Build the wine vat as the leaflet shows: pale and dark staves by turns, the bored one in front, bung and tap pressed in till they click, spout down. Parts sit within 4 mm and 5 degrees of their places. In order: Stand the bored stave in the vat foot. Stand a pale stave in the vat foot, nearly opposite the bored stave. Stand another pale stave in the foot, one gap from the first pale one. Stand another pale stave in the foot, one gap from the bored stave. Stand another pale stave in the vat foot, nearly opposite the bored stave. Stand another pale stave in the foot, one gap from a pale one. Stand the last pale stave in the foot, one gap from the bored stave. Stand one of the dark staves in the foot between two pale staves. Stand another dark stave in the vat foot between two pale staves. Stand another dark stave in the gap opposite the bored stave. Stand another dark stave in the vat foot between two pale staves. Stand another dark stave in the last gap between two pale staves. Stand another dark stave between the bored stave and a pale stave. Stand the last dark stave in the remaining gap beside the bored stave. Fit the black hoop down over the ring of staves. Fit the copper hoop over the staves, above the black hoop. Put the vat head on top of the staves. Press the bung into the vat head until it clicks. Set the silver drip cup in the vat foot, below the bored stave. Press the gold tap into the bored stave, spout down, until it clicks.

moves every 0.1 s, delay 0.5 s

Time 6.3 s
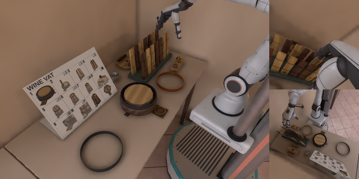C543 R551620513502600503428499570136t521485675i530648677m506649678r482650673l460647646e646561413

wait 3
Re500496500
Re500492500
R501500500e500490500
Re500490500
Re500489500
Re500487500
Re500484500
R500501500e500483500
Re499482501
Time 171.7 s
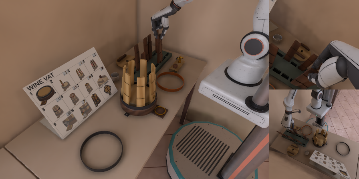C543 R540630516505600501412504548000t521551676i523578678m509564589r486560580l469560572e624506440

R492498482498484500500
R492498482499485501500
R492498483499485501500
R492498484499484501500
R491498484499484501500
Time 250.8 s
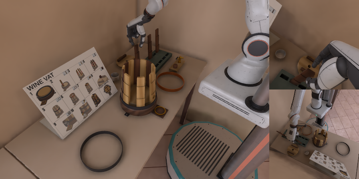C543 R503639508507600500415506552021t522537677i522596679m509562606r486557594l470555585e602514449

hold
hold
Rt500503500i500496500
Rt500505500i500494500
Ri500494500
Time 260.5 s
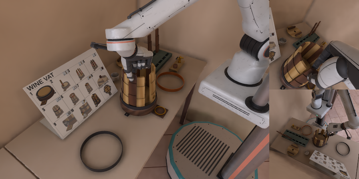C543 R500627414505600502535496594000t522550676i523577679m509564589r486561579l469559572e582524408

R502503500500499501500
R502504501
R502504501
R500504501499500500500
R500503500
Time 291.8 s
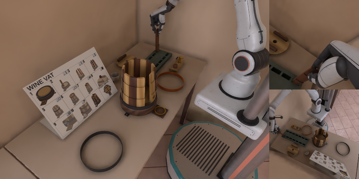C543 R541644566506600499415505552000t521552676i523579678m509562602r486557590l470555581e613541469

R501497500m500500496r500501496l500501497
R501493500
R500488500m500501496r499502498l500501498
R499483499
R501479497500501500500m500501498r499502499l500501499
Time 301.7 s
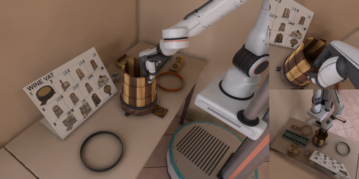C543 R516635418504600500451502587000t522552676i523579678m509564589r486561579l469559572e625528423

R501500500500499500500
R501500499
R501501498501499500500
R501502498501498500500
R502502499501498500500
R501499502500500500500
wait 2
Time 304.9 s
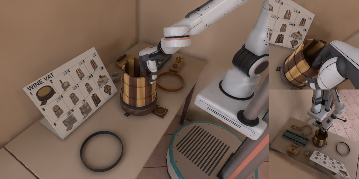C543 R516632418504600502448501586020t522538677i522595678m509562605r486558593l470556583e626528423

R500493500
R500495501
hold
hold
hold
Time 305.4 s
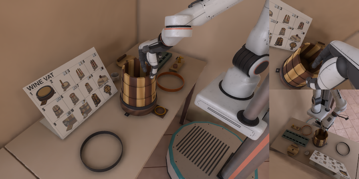C543 R516624418505600502448501586020t522538676i522595678m509562606r486558594l470555584e629527424

Rt500497501i499506500m499500501
Rt499477503i499526499m499504513r499500508l500500502
Rt497448498i499561488m497537545r497515539l501500521
Rt498430484i504571477m495592550r494563563l495531557
Rt500436472i508559471m496613524r494613543l488591553
Rt501461475i505530480m500583496r498608508l484620507
Rt501481484i505513490m502534488r503563485l487588474
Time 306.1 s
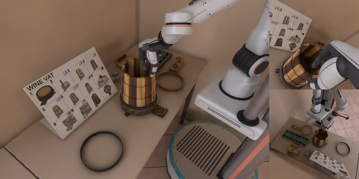C543 R516623418505600502448501586021t522537677i522596678m509562606r486558594l470555585e630527424

Rm502510495r503521489l498536471
Rt501497496r501507495l502509488
Rl502505494
Rt501502502i501497505m500500501r500501499
Rt502511512i502488515m501492510r499473513l500494507
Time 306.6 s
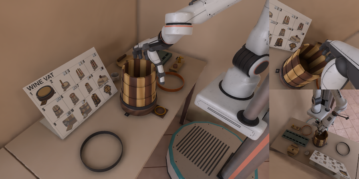C543 R516623418505600502448501586136t519460661i527681650m504675654r479663655l458642646e630527424

Rt503522520i503475524m502483518r500414509l504453531
Rt498530520i503469523m503471523r502383470l511398517
Rt502525513m502472519r504410444l513390465
Rt499516506i500486506m501483510r503461445l508432439
Rt500507503i500495502m500492504r501491475l503481455
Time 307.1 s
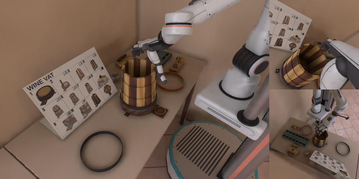C543 R516623418505600502448501586136t521448650i530684648m506685649r482685643l456678617e630527424

Rt500502501r501498492l501499488
Rt499500500r501500497l501500497
Rl501500497
R500499499t499502500i500498500m500498500
R498499495501499500500t500502501i500498501l500500497
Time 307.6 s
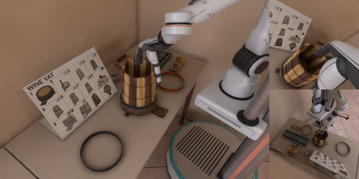C543 R516623418505600502448501586136t523482674i534650676m509652677r485559603l469556602e629527424

R496498490501498500500t500505502i500497501m500496501
R493497484500497501500t500505502i500497501m500498501
R491496478500495501500t500501500i500498500m500499500
R489495471501494501500t500504500i500496500m500496500
R487494465501493502500t500507500i500493500m500492500
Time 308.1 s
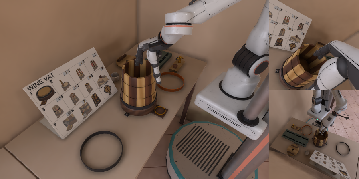C543 R516623417505600502448501586136t521484675i534648677m509649678r486557594l470555587e629527424

R486494464501493502500t500511500i500489500m500488500
R485495464500493502500i500489500m500489500
R485497464500494502500i500490500m500489500
R485501465500494502500t500503499i500495500m500489500
R485506466500493502500t500509500i500496500m500495500
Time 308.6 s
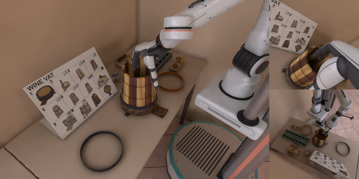C543 R511621407503600504442499582134t521489676i533643678m509645678r486557594l469555585e625528421

R486512468500493502500t500512500i500493500m500494500
R488516469500494502500t500510500i500489500m500495500
R490519471500495501500t500510500i500489500m500491500
R491522474499495501500t500499500i500501500m500499500
R492524475499495502500t500504500i500500499m500497500r500500498l501500499
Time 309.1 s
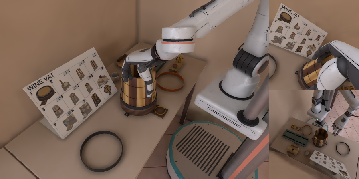C543 R502619387500600507433495574105t522501677i533627678m509627678r486557594l469555585e616530414

R492526476499496502500t500501500i500496500m500496500r500499500l501500500
R491527477500496501500t500508500i500490500m500490500
R491528478500496501500t500511500i500489501m500489500r500500501
R491528478499496501500t500503500i500499500m500499500
R491529477499497501500i500499500m500499500
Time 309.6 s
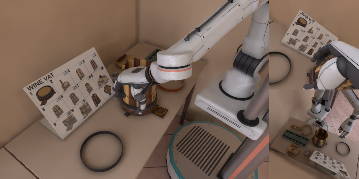C543 R496629370498600508425493566080t522516677i533616678m509617678r486557594l469555585e607534405

R490531478500497501500t500502500i500495500m500495500
R491532480500497501500t500509500i500494500m500494500
R492531482499497501500t500512500i500494500m500494500
R493531484499498501500t500510500i500494500m500494500
R493531488t500504500i500494500m500494500
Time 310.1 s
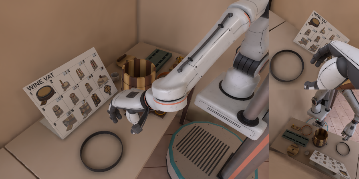C543 R491644356496600509421491561062t522524677i533607679m509608678r486557594l470555585e598541396

R494530492499499501500t500504500i500495500m500495500
R495527496t500505499i500497499m500498499r500500499l500500499
R497521498t500501500i500498500m500499500r499500500l500501500
R498518499t500501500i500498500m500499500l500501500
R498513500500500501500t500504499i500497499m500497499r500500499l500500499
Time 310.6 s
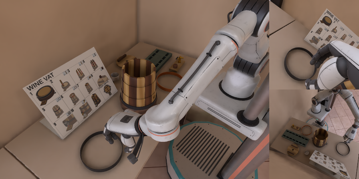C543 R486661345495599509418491557047t522533677i533601678m509602678r486557594l470555585e589551386

R498509501t500501500i501500500m500499500r500500501l500499500
Ri500501500
Rr500500501
hold
hold
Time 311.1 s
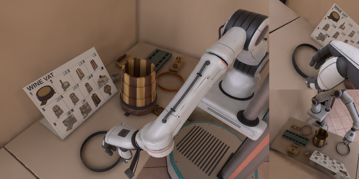C543 R483675342494599508418491556038t522537677i533595678m509597678r486557594l470556585e584559381

R500500500m500499500
R500501500
R500503500t500501500
R501504501t500506499i500498500m500498499r500500498l501501499
R501505501t500501500i500501500m501500500r500500499l501500500
R501505501t500504499i500498499m500498499l501500499
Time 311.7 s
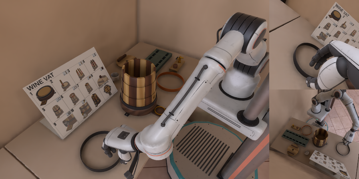C543 R482678342494599509418490556036t522538677i533595678m509596678r486557594l469555585e583561380

R500505500t500501500i500499500m501500500r500500501l500500501
R501505500t499500500i500500501m500499500
R501504500t500499500i500502500m500501500
R500504501t500505499i500498499m499497499r500500498l500500499
R500504501t500501501i500496500m500498501r500501500l501500500
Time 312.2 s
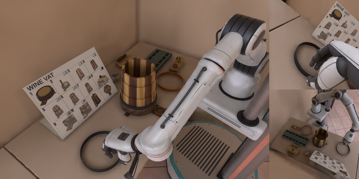C543 R482680341494599509418490556032t522541676i533594678m509594677r486557593l470556584e582562380

R501505501t500502500i500498500m500499500r500500499l501500499
R501505501499500500500t500498501i500500501m500500501r500500501l501500500
R501505501i500499500m500499500
R500505501
R500504501
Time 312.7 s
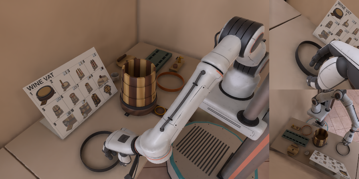C543 R482683341494599509418490556030t522542676i533594677m509593677r486557594l469555585e582563379

R500503501
R501499501
hold
hold
hold
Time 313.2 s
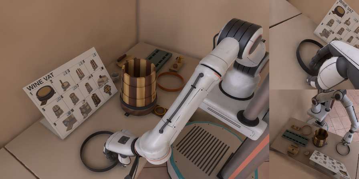C543 R482686341494599508418490556027t522542677i533591678m509591678r486557594l470555584e581564378

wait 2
R500499501t500505500i500496500m500496500
Rm500495500
Rt500501500i500499500m500499500
Rt500506498i500497499m500498499r500500499
Rt500501500i500499500m500499500r499500500
R500500501t500504500i500496500m500496500
Rm500496501r500500501
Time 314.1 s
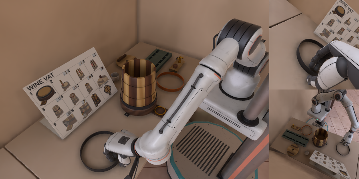C543 R482686341494599508418490556023t522545677i533589678m509589678r486557594l470555584e581564378

Rt500503500i500496500m500496500
Rt500510497i499496499m500496498r500500499l500500499
Rt502521493i499491497m499491496r500500496l500500497
Rt502520493i499491497m499491496r500500496l501500496
R500499501t503524490i498489496m499488495r500500496l501501496
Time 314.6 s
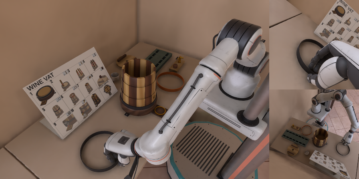C543 R482686341494599508418490556014t522549677i533585678m509585678r485557594l470555584e581565378

Rt503525489i498488495m500487493r500500496l501501496
Rt503525489m500487494r500500496
Rt503525489i498488495m499487494r500501496l501501497
Rr500501496l500501497
Rr500501496l500501497
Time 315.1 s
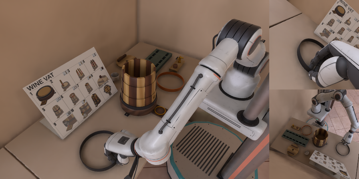C543 R482686341494599508418490556000t522559674i533578676m508579676r486557590l470556581e581565378

hold
R501497501r499501497l500501497
R501496501
R501495501
R501495500r500502499l500501499
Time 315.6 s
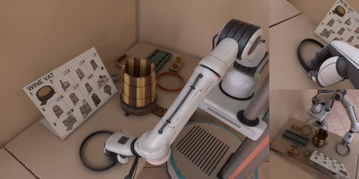C543 R482686341494599508418490556000t522560674i533578676m509579676r486557584l470558576e580565378

R500493500
R500492500
R501491501r499502499
R501491500
R501492500
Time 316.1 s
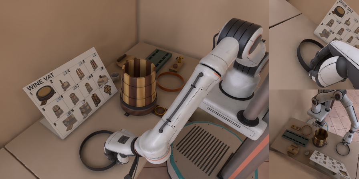C543 R482685342494599508418490556000t522560674i533578676m508579676r486558580l469559572e581564379

R501494501
R501495501
hold
R501498501
hold
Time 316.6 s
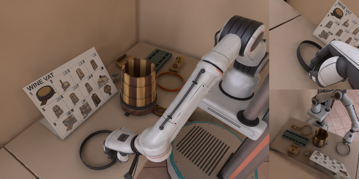C543 R482682341494600508418491556000t522560674i533578676m508579676r485561579l469560572e582562379

Rt502524490m499486493
hold
hold
R501499500
R503499499
R505499498
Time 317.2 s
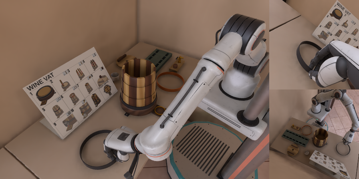C543 R482680341494600508418491556000t522560674i533578676m508579677r485561579l469560572e582561380

R506499498
R506500498
R506500498500499500500
R506499498
R505499498
R505499497
R505500497
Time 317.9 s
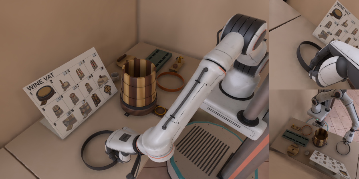C543 R484680340494600508418491556000t522560674i533578676m508579677r485561579l469560572e583561379

R505500498
R506500498500499500500
R506500498
R505500498
R505500498
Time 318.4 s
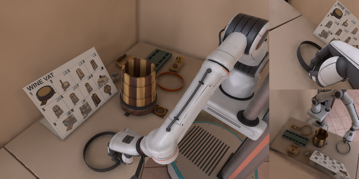C543 R487681339494600508417491555000t522560674i533578676m508579676r485561579l469560572e584561379

R506499498
R506499498
R506499498500499500500
R506500498
R506500498m500485492
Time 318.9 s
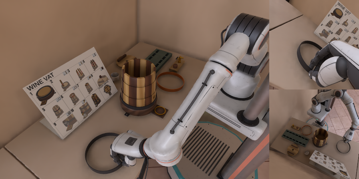C543 R489682337494599508417490555000t522560674i533578676m508579676r485561579l469560572e585560378

R506500498
R506500498
R505500498
R505500498
R506500498500499500500
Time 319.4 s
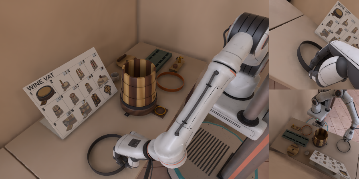C543 R492682336493599508416490554000t522560674i533578676m508578676r485561579l469560572e587559377

R506500499
R505499499
R505499498
R506500498
R505500498
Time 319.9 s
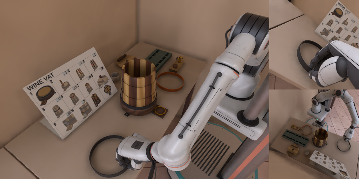C543 R495683334494599508416490554000t523560674i533578676m510578676r485561579l469560572e588559377

R505500498500499499500
R505500498
R505500498
R505499498
R505499498
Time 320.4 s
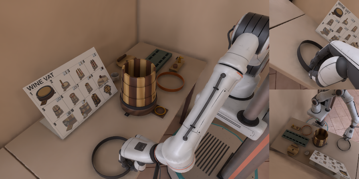C543 R498683333493599508416490553000t523560674i533578676m510578676r485561579l469560572e589559376

R505500498
R505501498
R505501498
R505500498500499500500
R505500498
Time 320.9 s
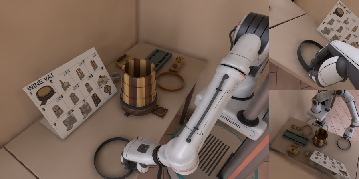C543 R500684331494600508415491552000t523560674i533578676m510578676r485561579l469560572e590559375

R505501498
R505501498
R505501498
R505501498
R505501498
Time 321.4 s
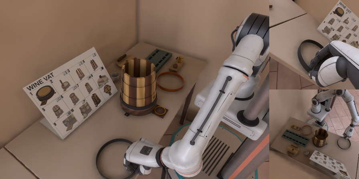C543 R503684330494599508415491552000t523560674i533578676m510578676r485561579l469560572e591559374

R505501498
R504501499
hold
hold
hold
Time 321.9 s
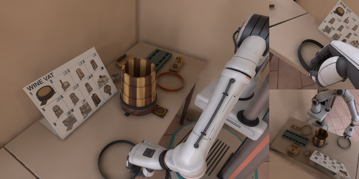C543 R505686328494599508415491552000t523560674i533578676m510578676r485561579l469560572e592559373

Rt501514495i499493498m498492496
Rt500501500i500499500m500499500
Rt500499500i500501500m500501500
Rt500499500i500502500m501502500
Rt500499499i500502499m500502499
Rt500498500i500502500m500502500
Rt499490500i500508500m500507500r500499502l500499502
Rt499488501i500508501m499508501r500497509l501497508
Rt499490501i500505501r500499507l501498505
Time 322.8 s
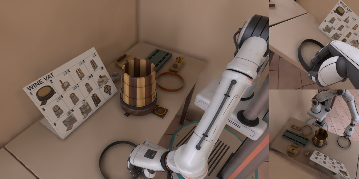C543 R506686328494600508415491552000t523558675i533579677m510579677r485561579l469560572e592559373

Rt500495501i500502501m499503501r500499504l501498508
Rt500498501r501497505l501499506
Rr501497505
Rr500499506
Rr500501502l501500501
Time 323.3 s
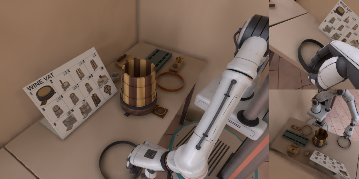C543 R506686328494600508415491552016t522549675i533587677m510586677r485559582l468558575e592559373

Rr500501502
R501500500501500501500
R501500500502500503500
R501501501503500505500
R502501501504500507500
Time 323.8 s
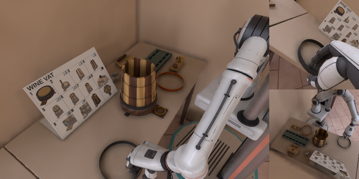C543 R506686328494600508415491552024t521544676i533589678m509589677r486556592l470556584e592559373

R502502501505500509500
R502502500505500509500
R503503501506500509500
R503502500506500509500
R503502500505500509500
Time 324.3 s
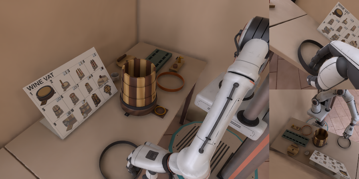C543 R506686327490599511415486551024t521544676i533589678m509589677r486557594l470556584e593560371

R502502501504500508500
R502502502504501506500
R501501501503501504500
R501500500502500503500
hold
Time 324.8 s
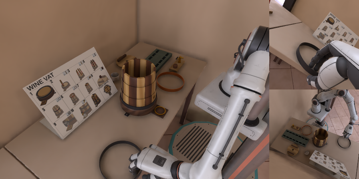C543 R507687328474595520419468549024t521544676i533589678m509589677r486557594l470556584e595565365

hold
hold
hold
hold
R499499502
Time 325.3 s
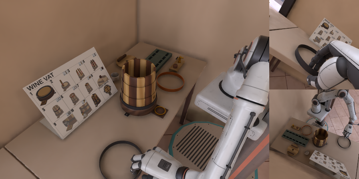C543 R507688328465590526423457547024t521544676i533589678m509589677r486557594l470556584e596569362

hold
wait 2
R501498500
R502498500t500506498i500498499m500497499r500500499l500500499
R502498500t500501500i500499500m500499500r499500500l500499500
R502499501t500503501i500497501m500496501
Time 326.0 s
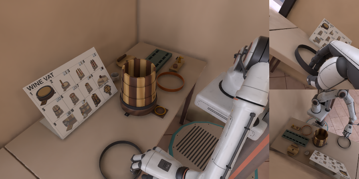C543 R507688328465590526423456547024t521544676i533589678m509589677r486557594l470556584e596569362

R501499501i500498501m500497501r500500501l500500501
Rt500503500i500495500m500495500
Rt500505500i500494500m500494500
R500499501t500505500i500494500m500495500
Rt500504500i500494500m500495500
Rt500505500i500494500m500499500
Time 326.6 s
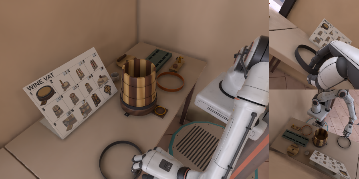C543 R508687328465590526423456547019t521547677i533587678m509586678r486557594l470555584e596569361

Rt500505500i500494500
Rt500505500i500499500
Rt501509496i498493497m499494497r500500498l500500499
Rt502522491i497487494m499488494r500500496l501500496
Rt504532485i496481492m499483492r500500496
